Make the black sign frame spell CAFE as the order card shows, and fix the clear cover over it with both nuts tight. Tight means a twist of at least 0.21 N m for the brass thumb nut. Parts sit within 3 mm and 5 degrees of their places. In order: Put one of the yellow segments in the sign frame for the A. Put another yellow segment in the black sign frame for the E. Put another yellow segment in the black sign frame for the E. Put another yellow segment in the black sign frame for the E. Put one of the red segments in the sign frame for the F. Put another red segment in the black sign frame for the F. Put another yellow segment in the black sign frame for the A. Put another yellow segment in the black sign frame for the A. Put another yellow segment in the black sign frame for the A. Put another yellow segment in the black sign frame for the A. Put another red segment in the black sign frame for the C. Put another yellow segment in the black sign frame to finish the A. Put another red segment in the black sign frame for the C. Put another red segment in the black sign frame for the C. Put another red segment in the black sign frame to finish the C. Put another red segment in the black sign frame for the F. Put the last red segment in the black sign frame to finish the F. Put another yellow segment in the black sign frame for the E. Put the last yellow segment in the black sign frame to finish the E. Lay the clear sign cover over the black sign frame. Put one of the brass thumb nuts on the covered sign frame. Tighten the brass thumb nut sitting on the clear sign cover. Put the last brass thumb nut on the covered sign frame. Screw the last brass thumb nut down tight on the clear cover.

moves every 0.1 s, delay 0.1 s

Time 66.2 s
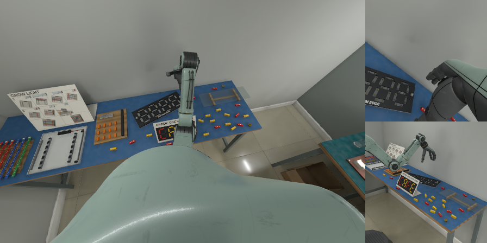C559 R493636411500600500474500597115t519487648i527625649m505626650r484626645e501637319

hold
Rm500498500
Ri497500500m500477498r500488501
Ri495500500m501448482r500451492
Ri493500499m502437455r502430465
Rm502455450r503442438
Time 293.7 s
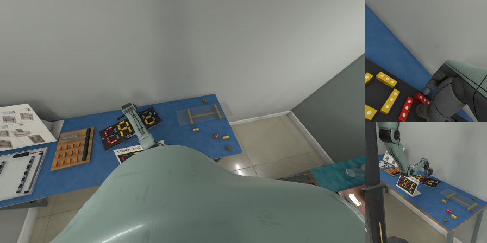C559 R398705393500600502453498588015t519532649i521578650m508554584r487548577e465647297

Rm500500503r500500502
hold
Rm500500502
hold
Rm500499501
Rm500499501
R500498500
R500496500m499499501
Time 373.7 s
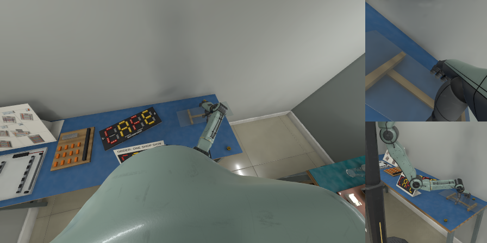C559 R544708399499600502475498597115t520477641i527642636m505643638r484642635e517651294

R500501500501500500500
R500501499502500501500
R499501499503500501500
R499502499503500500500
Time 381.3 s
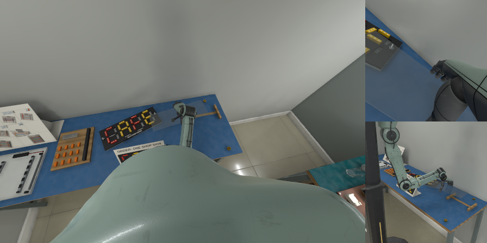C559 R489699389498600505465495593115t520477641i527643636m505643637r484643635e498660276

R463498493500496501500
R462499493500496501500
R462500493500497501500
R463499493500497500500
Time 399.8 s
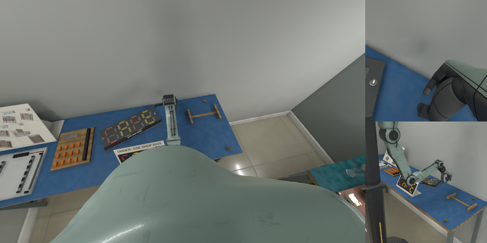C559 R478691406499600501501499600015t520532647i520580649m508552588r487548579e491654293

R543500519500510499500t500496501
R543500519501510499500
R543499519501509499500
R544499518500509499500
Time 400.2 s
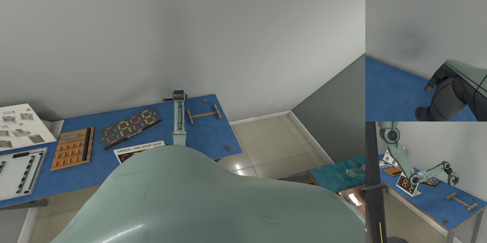C559 R497691415500600501516499599025t519526649i519587650m508553589r487548580e496650300

R544499519500510500500
R543499519501510500500
R542498519501509499500
R542498519500509499500
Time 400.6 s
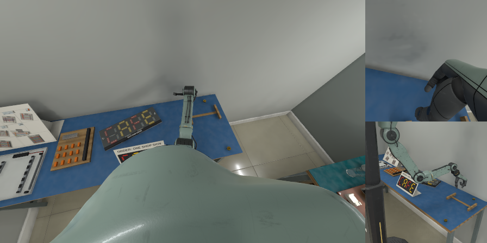C559 R514691422499600500529500596025t519525649i519587650m508553589r487548580e501646307

R542499519500506499500
R542501519
R542505519
R539510517
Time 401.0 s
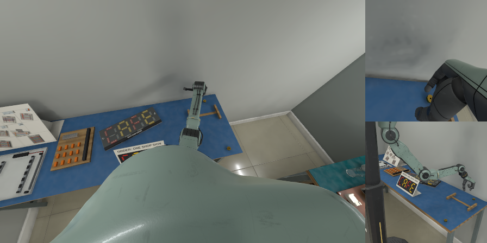C559 R533691430500600500537500593025t519525649i519587650m508553589r487548580e509638317

R530515513
R521519511
R512521508
R505521504
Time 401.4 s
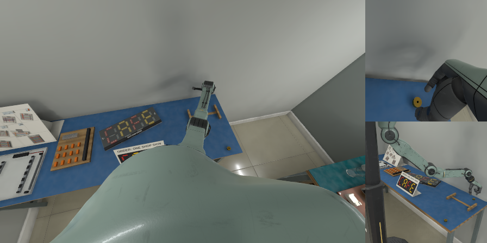C559 R548699437500600500537500593025t519525649i519587650m508553589r487548580e518625327

R501518502
R499513501
R498508500
hold
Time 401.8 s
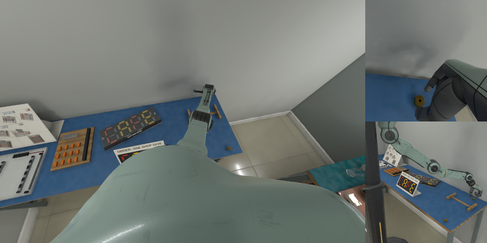C559 R549706438500600500537500593025t519525649i519587650m508553589r487548580e519622330

hold
hold
R500503500
R500506500
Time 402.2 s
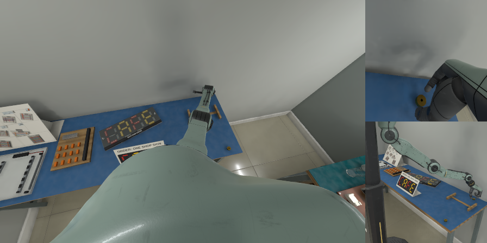C559 R549706438500600501537499593025t519525649i519587650m508553589r487548580e519621330

R499506500
R499505499
R500503500
hold
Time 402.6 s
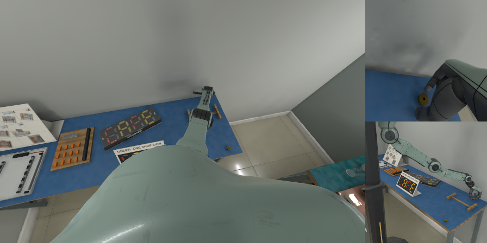C559 R549709438500600500537499593025t519525649i519587650m508553589r487548580e519619332

hold
hold
Rt500505500i500498500
Rt500507500i500496500
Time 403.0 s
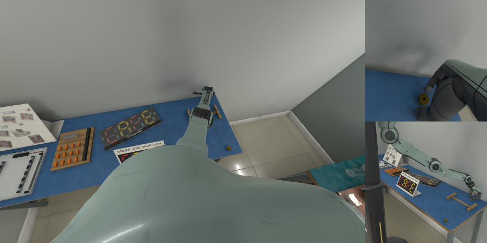C559 R549709438500600500537499593024t519527649i519586650m508552589r487548580e519619332

hold
Rt500505500i500496500
Rt500504500i500496500
Rt500504500i500496500
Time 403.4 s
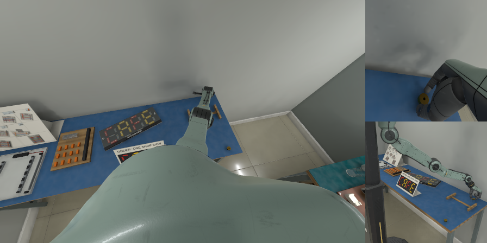C559 R549709438500600500537499593014t520534649i520582650m508552589r487548580e519619332

Rt500504500i501496500
Rt500504500i501496500
Rt500500499i501496500
Rt500503499i500498499r500500499
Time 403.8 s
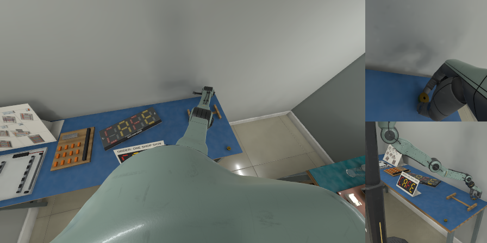C559 R549709438500600501537499593011t520536649i521579650m508552589r487548580e519619332

Rt500507498i500495498m500500497r500500497
Rt501509498i500494498m500500496r500500496
Rr500500496
Rt501507498m500500496r500500496
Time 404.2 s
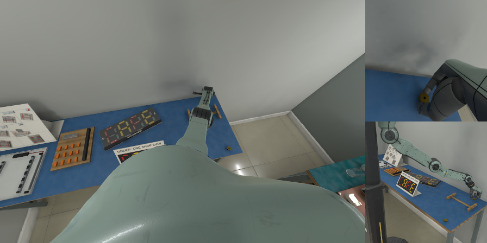C559 R549709438500600500537499593009t519537648i520578649m508552586r487548576e519619332

Rm500500496r500500497
Rm500500496r500500497
Rt501506499m500500496r500501497
R500496500
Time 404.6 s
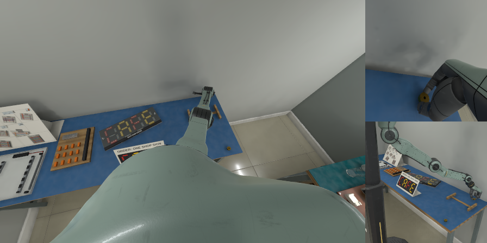C559 R549709438500600500537499593009t519538648i520578649m508553580r487549572e519619332

R500490500m500500497r499501497
R498483499m500501497r499501497
R496475497
R489474495
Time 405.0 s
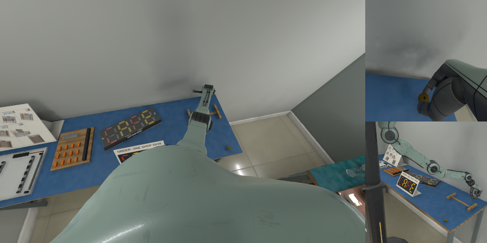C559 R548703438501600501537499593010t519537649i520578649m508553577r486550569e518623329

R479478492500499500500m500501499r500502499
R471483490500497500500
R462489488500495500500
R455496485499493500500
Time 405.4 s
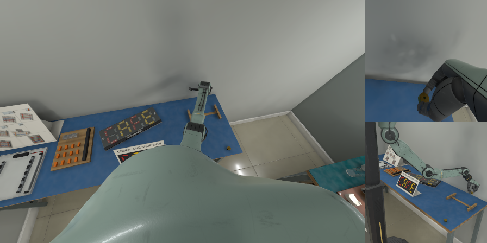C559 R538694434501600502534498594010t519537649i520578649m508554576r486552567e513634321

R452499484499493501500
R452499484499493501500
R452500483499492500500
R453500483499492500500
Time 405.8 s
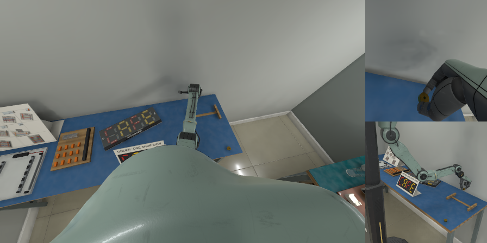C559 R518693427501600501524499597010t519537648i520578649m508554576r486552567e504642312

R453500483499492501500
R453499484500492501500
R452499484500493501500
R453499484499493501500
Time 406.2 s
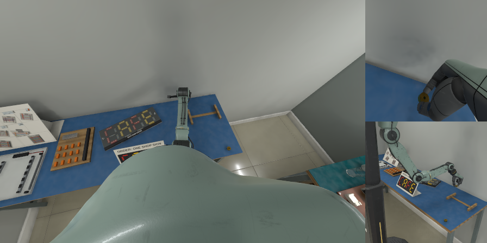C559 R494692419501600502511498599010t519538648i520578649m508554576r486552567e495649302

R453499484499492500500
R454499484500492500500
R454499484499493501500
R454498485499493501500
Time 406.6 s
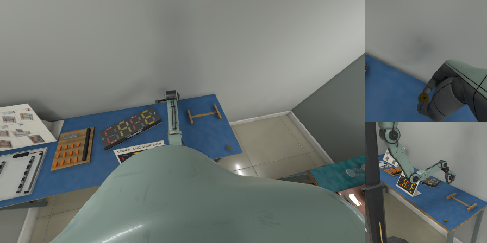C559 R476692412501600501501499600010t519538648i520578649m508554576r486552567e490651298

R455498485500494501500
R457499485500496500500
R461499486
R465500487
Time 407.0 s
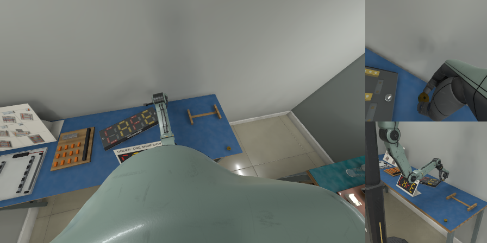C559 R454691405501600501493499600010t519538648i520578649m508554576r486552567e483653294

R469503488
R474506490499499501500
R481510493
R489512496
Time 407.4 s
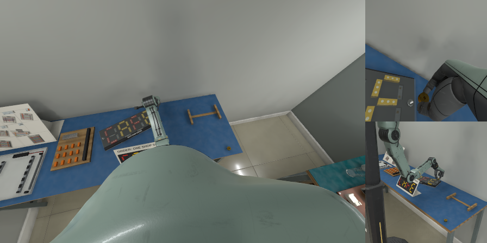C559 R443693401500600501493499600010t519538648i520578649m508554576r486552567e480653292

R495511498
R499509499
R500505500
hold
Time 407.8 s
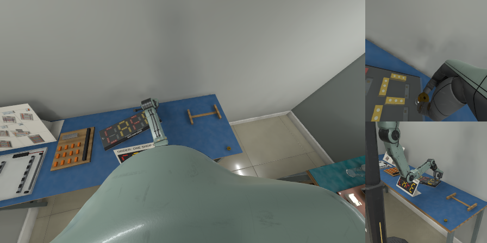C559 R441698400500600500492500600010t519538648i520578649m508554576r486552567e479653291

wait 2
R500500501
hold
R501500501
R501501501
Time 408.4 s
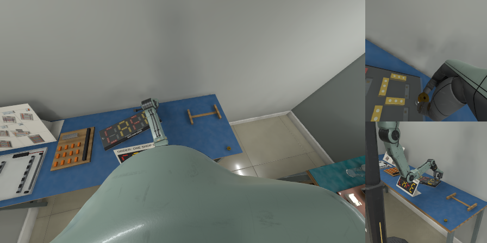C559 R441698400500600501492499600010t519538648i520578649m508554576r486552567e479653291

R500501500
hold
R500501500
hold
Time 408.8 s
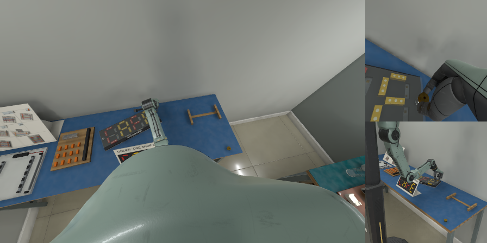C559 R441698401500600500492500600010t519538648i520578649m508554576r486552567e479653291

hold
R500500500
R500501500
hold
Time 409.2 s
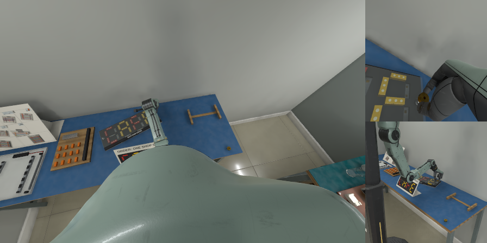C559 R441699401500600501492499600010t519538648i520578649m508554576r486552567e479653291

hold
R500501500
hold
hold
R500500500
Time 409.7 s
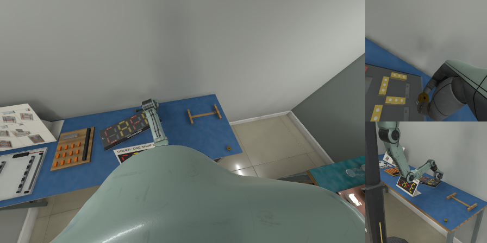C559 R441699401500600500492500600010t519538648i520578649m508554576r486552567e479653291

R500501500
hold
hold
hold
hold
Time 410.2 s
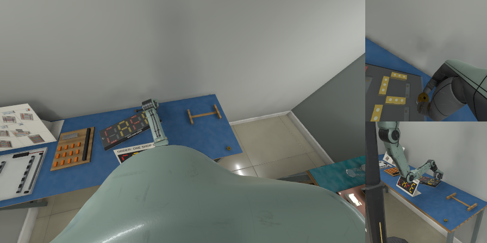C559 R441700401500600501492499600010t519538648i520578649m508554576r486552567e479653291

hold
R500501501
hold
R500501500
hold
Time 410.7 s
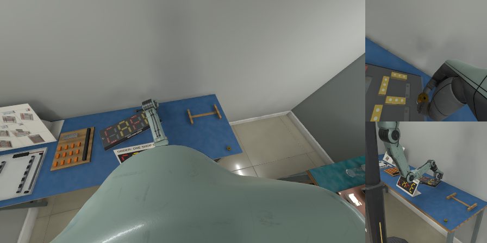C559 R441700401500600501492499600010t519537649i521578649m508554576r486552567e479653292

hold
R500501500
hold
hold
